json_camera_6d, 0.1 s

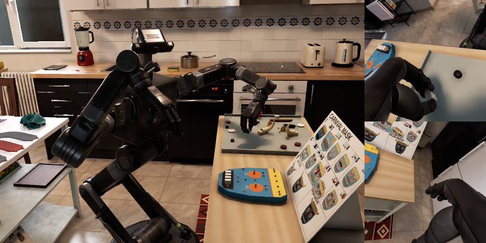R -57 24 989, 3 94 34, 83 17 -54, 96, tips 15 -12 123, 21 106 124, 4 106 125, -13 107 122, -28 104 102. L 309 40 1541, 3 93 36, 73 -26 63, 12, tips 16 -28 125, 24 -57 126, 6 -53 126, -10 -43 55, -22 -42 51. Base. Camera 651, -3 -94 -34
{"right": {"position": [-0.057, 0.024, 0.989], "rotation": [0.564, -0.298, 0.770, 0.825, 0.170, -0.538], "gripper": 0.096, "thumb": [0.015, -0.012, 0.123], "index": [0.021, 0.106, 0.124], "middle": [0.004, 0.106, 0.125], "ring": [-0.013, 0.107, 0.122], "little": [-0.028, 0.104, 0.102]}, "left": {"position": [0.309, 0.040, 1.541], "rotation": [-0.684, -0.240, 0.689, 0.729, -0.263, 0.632], "gripper": 0.012, "thumb": [0.016, -0.028, 0.125], "index": [0.024, -0.057, 0.126], "middle": [0.006, -0.053, 0.126], "ring": [-0.010, -0.043, 0.055], "little": [-0.022, -0.042, 0.051]}, "base": [0.000, 0.000, 0.000]}

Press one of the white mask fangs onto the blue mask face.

{"right": {"position": [-0.057, 0.024, 0.989], "rotation": [0.564, -0.297, 0.770, 0.825, 0.170, -0.538], "gripper": 0.096, "thumb": [0.015, -0.012, 0.123], "index": [0.021, 0.106, 0.124], "middle": [0.004, 0.106, 0.125], "ring": [-0.013, 0.107, 0.122], "little": [-0.028, 0.104, 0.102]}, "left": {"position": [0.291, 0.054, 1.497], "rotation": [-0.888, -0.133, 0.439, 0.458, -0.319, 0.829], "gripper": 0.000, "thumb": [0.016, -0.040, 0.122], "index": [0.023, -0.052, 0.124], "middle": [0.006, -0.049, 0.123], "ring": [-0.010, -0.044, 0.055], "little": [-0.021, -0.042, 0.051]}, "base": [0.000, 0.000, 0.000]}
